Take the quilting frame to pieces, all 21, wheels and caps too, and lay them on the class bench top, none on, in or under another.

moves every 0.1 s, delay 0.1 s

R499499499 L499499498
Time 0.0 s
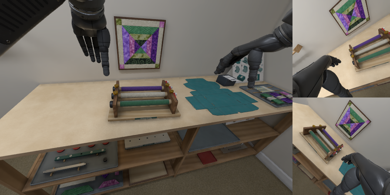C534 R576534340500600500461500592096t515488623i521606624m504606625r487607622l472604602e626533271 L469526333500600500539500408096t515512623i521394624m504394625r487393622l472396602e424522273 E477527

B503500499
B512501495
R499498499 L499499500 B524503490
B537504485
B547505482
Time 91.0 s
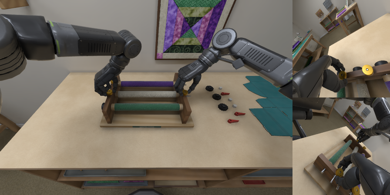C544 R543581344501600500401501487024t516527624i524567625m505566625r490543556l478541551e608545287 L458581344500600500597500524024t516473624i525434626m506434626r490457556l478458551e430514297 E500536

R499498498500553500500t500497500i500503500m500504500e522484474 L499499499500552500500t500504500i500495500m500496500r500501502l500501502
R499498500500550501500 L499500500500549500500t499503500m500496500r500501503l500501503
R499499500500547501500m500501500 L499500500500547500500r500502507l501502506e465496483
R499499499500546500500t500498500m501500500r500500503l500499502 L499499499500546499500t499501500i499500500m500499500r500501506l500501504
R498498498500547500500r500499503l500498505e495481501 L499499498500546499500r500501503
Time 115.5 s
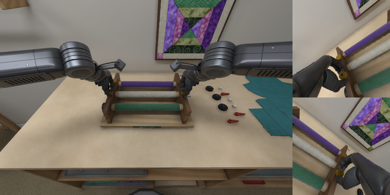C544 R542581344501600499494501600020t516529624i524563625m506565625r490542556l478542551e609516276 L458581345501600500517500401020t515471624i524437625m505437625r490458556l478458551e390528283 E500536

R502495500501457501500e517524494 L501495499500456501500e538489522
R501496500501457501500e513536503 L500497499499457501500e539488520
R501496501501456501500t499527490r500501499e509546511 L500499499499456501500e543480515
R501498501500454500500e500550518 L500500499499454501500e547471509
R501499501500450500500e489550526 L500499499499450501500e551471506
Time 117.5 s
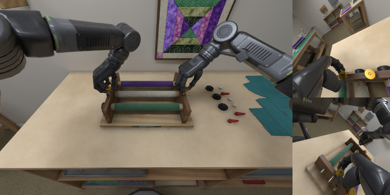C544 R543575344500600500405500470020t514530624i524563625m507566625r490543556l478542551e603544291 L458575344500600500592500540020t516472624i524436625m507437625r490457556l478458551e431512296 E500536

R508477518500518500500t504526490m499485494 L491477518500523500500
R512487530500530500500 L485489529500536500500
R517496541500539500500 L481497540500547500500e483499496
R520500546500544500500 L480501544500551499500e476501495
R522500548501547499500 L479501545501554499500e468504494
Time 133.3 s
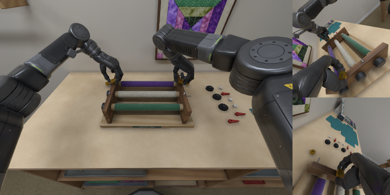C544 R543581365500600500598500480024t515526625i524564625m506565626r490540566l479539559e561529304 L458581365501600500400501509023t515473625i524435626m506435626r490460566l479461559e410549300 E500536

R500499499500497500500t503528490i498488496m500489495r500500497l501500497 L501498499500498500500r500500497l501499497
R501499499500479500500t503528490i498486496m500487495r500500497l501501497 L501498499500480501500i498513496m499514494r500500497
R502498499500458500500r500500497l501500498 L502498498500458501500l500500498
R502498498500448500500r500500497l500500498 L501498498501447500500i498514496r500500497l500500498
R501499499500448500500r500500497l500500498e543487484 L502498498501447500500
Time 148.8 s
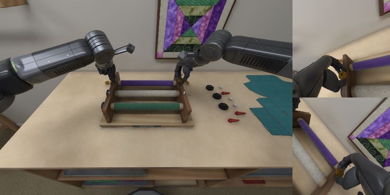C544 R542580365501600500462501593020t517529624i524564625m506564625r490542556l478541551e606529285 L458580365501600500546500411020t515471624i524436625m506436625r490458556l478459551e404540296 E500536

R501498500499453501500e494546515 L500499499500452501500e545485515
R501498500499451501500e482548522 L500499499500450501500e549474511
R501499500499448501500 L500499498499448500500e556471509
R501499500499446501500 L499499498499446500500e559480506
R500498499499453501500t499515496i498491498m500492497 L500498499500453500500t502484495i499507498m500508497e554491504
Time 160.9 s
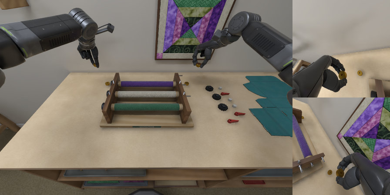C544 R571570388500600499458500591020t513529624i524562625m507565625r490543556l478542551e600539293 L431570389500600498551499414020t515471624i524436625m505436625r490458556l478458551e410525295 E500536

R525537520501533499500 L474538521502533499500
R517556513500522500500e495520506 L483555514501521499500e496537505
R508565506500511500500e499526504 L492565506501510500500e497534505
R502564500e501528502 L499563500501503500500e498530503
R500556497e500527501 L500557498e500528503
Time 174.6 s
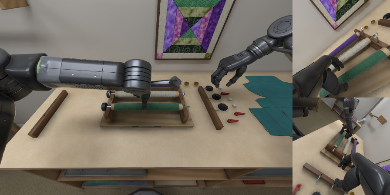C544 R582572347500600500400500501036t515521624i524572625m506573625r490540566l479539559e617547279 L497586334500600500500500400047t514484624i524422625m506422625r490460566l479461560e418532301 E500536

hold
R498498499 L498499500
L497499500
R498498499
hold
hold
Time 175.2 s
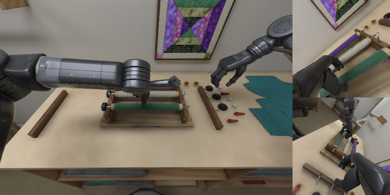C544 R582572347500600500400500501036t515521624i524572625m506573625r490540566l479539559e617547279 L497586334500600500500500400047t514484624i524422625m506422625r490460566l479461560e417532301 E500536

hold
L500507499
L500515499t501496500i500502500m500503500
L499521499t501491500i500508500m500508500
L499519499t500488500i500512500m500512500e501507502
L499511499t500490500i500511500m500512500e501503501
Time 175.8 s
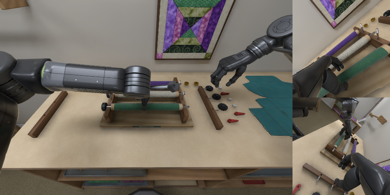C544 R582572347500600500400500501036t515521624i524572625m506573625r490540566l479539559e617547279 L497592334500600500500500400040t515480624i524425625m506425625r490460566l479461560e418535302 E500536

Lt500498499i499499500m500500499
Lt502485496i498503499m500504497r500500498l500500498
Lt503472490i498510496m500510494r500500497l501500497
Lt503469488i498514495m500514494
L499496500t503468488i499517495m499517494r500500497l501499497
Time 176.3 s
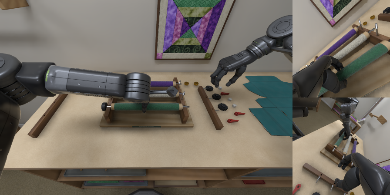C544 R582572347500600500400500501036t515521624i524572625m506573625r490540566l479539559e617547279 L497595334500600500500500400028t515474624i523431625m506431625r490460564l479461558e418536302 E500536

L499486500i499516496r500500497
L499473500l500500498
L499457499t504467487m500515494r500500497l500500498
R499498498 L498447498500501500500
Re499500502 L490445499500505500500r500499497l500499498e488475488
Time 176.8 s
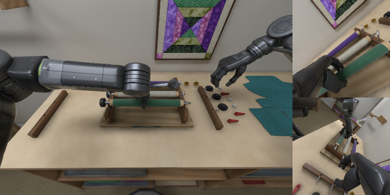C544 R582572347500600500400500501036t515521624i524572625m506573625r490540566l479539559e617547278 L497583334500600500500500400027t515474624i524432625m506432625r490460560l479460554e417529300 E500536

L478454500500510500500e473482483
L457473502500518500500e450502477
L439489503500526500500r499499499l500499499e431519467
L427499504499531499500e426528457
L425500503499532499500
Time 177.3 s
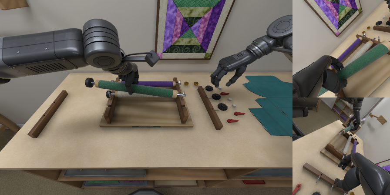C544 R582572347500600500400500501036t515521624i524572625m506573625r490540566l479539559e617547279 L482568335499600500476500403026t516474624i524432625m507432625r490459557l479459552e399528291 E500536

L427500503500532500500r500499499l500499499
L427501503501533500500
L428501504500533500500
L427500504500533500500
L428500504500533500500e490508484
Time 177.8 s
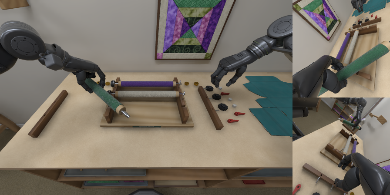C544 R582572347500600500400500501036t515521624i524572625m506573625r490540566l479539559e617547279 L444569337500600500428500431026t516474624i524432625m507432625r490458556l478458551e374542268 E500536

L428500504500533500500
L428501504500533501500
L431506503500532501500
L441521503500527501500
L454539502500522501500
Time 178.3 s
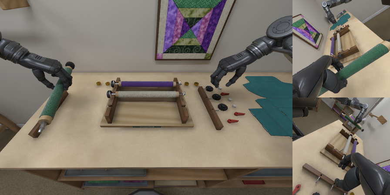C544 R582572347500600500400500501036t515521624i524572625m506573625r490540566l479539559e617547279 L408571340501600500402501480026t516474624i524432625m507432624r490458556l478458551e372546266 E500536

L473557500499514501500e504516508
L490565499e500519500
L499563499e499520498
L502554499e500518499
L501535499
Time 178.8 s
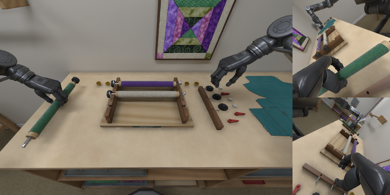C544 R582572347500600500400500501036t515521624i524572625m506573625r490540566l479539559e618547279 L394598340501600499400501500026t516474624i524432625m507432625r490458556l478458551e373554268 E500536

L501518499t502475492i498511497m499511497
L501504499t500491498i499504499m500504499
Lt500501500i500499500m500499500
Lt500501500
Lt500501500i500498500m500498500
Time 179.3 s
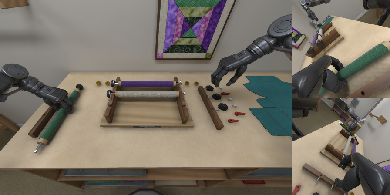C544 R582572347500600500400500501036t515521624i524572625m506573625r490540566l479539559e618547279 L395608340500600500400500500029t515475624i524431625m507431625r490458556l478458551e373558268 E500536

Lt500501500i500498500m500498500
Lt500506500i500494500m500495500r500501501l500501501
Lt500508500i500493500m500493500r500503503l501502504
Lt500506500i500495500r500502506l500501503
Lt500502500i500499500m500498500l501502505
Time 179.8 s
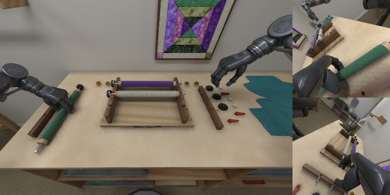C544 R582572347500600500400500501036t515521624i524572625m506573625r490540566l479539559e617547279 L395608340500600500400500500041t515481624i524425625m507425625r490459557l478459552e373557268 E500536

Lr500500503l500500503
Lr500500502l500500503
Lm499501500r500500502l500500502
Lr500500502
Lr500500502
Lr500500502l500500501
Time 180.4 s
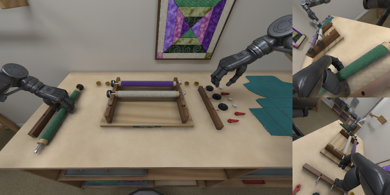C544 R582572347500600500400500501036t515521624i524572625m506573625r490540566l479539559e617547279 L395608340500600500400500500045t515483624i524424625m506424625r490460565l478460558e373557268 E500536

hold
hold
L502499499l501501501
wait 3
L500488499
L500475499
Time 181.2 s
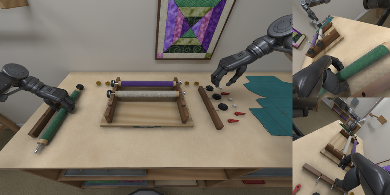C544 R582572347500600500400500501036t515521624i524572625m506573625r490540566l479539559e617547279 L395608340500600499400500500045t515483624i524424625m506424625r490460566l479461560e373557268 E500536

L500455499501494500500
L502441499500487500500
L506432501500480500500e495477491
L514434504500476500500t500501500i500498500m500498500e496476491
L532450510500473501500e499484496
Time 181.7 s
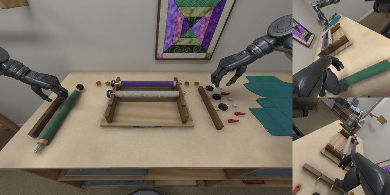C544 R582572347500600500400500501036t515521624i524572625m506573625r490540566l479539559e618547279 L396586341500600500401500484045t515483624i524424625m506424625r490460566l479461560e372551265 E500536

L550469516500473501500e503491504
L562485521500474500500e507492511
L567494523500475499500
L568499523500476499500
L569499522501476500500
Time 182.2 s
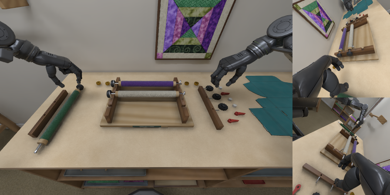C544 R582572347500600500400500501036t515521624i524572625m506573625r490540566l479539559e617547279 L420571349500600499419499442047t515484624i524422625m506422625r490460566l479461560e374544268 E500536

L569499522501476500500e527485532
L568499523501476500500
L568500523501476500500
L568501523501476500500
L568500524501476500500e557483538
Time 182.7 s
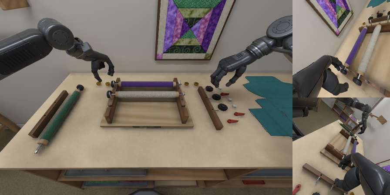C544 R582572347500600500400500501036t515521624i524572625m506573625r490540566l479539559e617547279 L455571361500600500449499414047t515484624i524422625m506422625r490460566l479461560e389538285 E500536

L567500524501476500500e565482535
L567501523500475500500
L563504521500477500500
L550519516501482500500
L532534511501488501500
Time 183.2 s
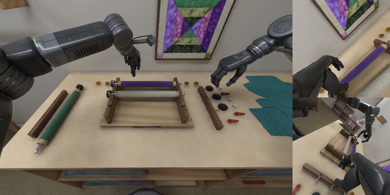C544 R582572347500600500400500501036t515521624i524572625m506573625r490540566l479539559e617547278 L492572374500600499491499400047t515484624i524422625m506422625r490460566l479461560e427531303 E500536

L513538505500493500500
L503530501e508512504
L498515499
hold
L500499499
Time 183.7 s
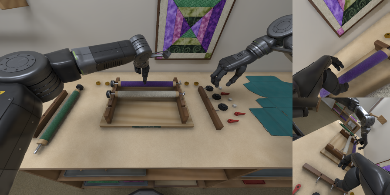C544 R582572347500600500400500501036t515521624i524572625m506573625r490540566l479539559e617547278 L497586376500600500500500400047t515484624i524422625m506422625r490460566l479461560e432536305 E500536

hold
hold
hold
hold
L497499499
hold
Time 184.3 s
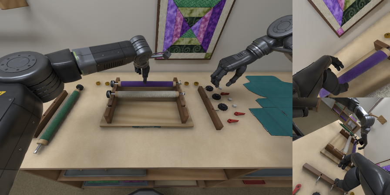C544 R582572347500600500400500501036t515521624i524572625m506573625r490540566l479539559e617547278 L497586376500600500500500400047t515484624i524422625m506422625r490460566l479461560e432536305 E500536

hold
hold
L499507499
L499515499t500497500i500503500m500503500
L499520499t500491500i500508500m500508500
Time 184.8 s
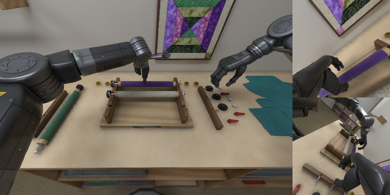C544 R582572347500600500400500501036t515521624i524572625m506573625r490540566l479539559e617547278 L497589376500600500499500400046t515483624i524422625m506422625r490460566l479461560e431538306 E500536

L499518499t500488500i500512500m500512500
L499512498t500489500i500512500m500512500
Lt500494499i499502500m500502499l500500499
Lt502482494i498506497m500506496r500500498l500500498
Lt503469488i498512495m500512494r500500497l501500497
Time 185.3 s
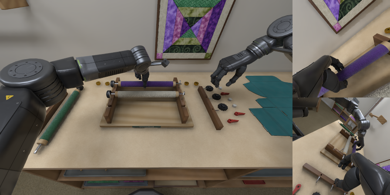C544 R582572347500600500400500501036t515521624i524572625m506573625r490540566l479539559e617547278 L497594376500600500500500400030t515476625i524431626m506431625r490460566l479461559e431541306 E500536

Lt503469488i498515495m500514494r500500497
L499496500t503468488i498517495m499517494r500500497l501499497
L499487500t503469488r500500497
L499476502501500500500m499516494r500500497l500500498
L499468511504500500500t504468487r500500497l500500498
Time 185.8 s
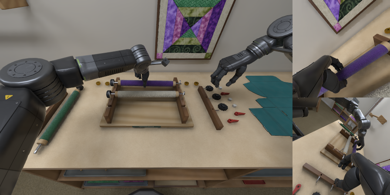C544 R582572347500600500400500501036t515521624i524572625m506573625r490540566l479539559e617547278 L497592376500600499500499400027t515474624i523432625m506432624r490460561l479460555e431540306 E500536

L499468524507500500500
L500481545511500500500r500499497l500499498e527500503
L500499561515500500500e536513504
L500522562516500500500e541528505
L499538552514500500500r499499499l500499499e542541503
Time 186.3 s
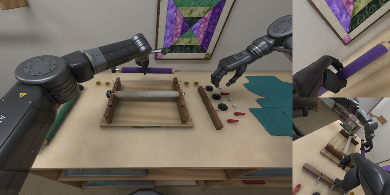C544 R582572347500600500400500501036t515521624i524572625m506573625r490540566l479539559e617547278 L497586400500598518500518402027t515473624i523432625m506432624r490460557l479459552e444542307 E500536

L499550532510500500500e533545500
L499553512e521539498
L499540501t503468487r500498499l500499499
L499523498t502474491i499513497m500512496r500499499
Lt501490498i500505499m500505499r500499500
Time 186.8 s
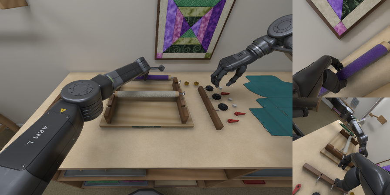C544 R582572346500600500400500501036t515521624i524572625m506573625r490540566l479539559e617547278 L497607409500597526499526403027t515473624i523432625m506432624r490458556l478458551e453557306 E500536

L499501498t500501500i500499500m500499500r500501501l500501501
Lt500501500
Lt500501500i500498500m500498500
Lt500501500i500498500m500498500
Lt500505500i500495500m500495500r500500501
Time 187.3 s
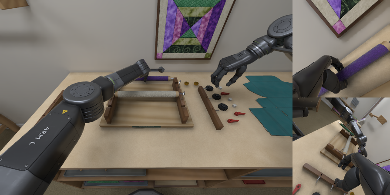C544 R582572347500600500400500501036t515521624i524572625m506573625r490540566l479539559e617547278 L497608409500596527500527404032t515476624i523429625m506429625r490459557l478459552e454558306 E500536

Lt500509499i500493500m500493500r500501504l500500501
Lm500495500l501502503
L499499498t500507500i500498500m500499500l501501503
Li500501500r500499504
Lt500504501r500500504l501502503
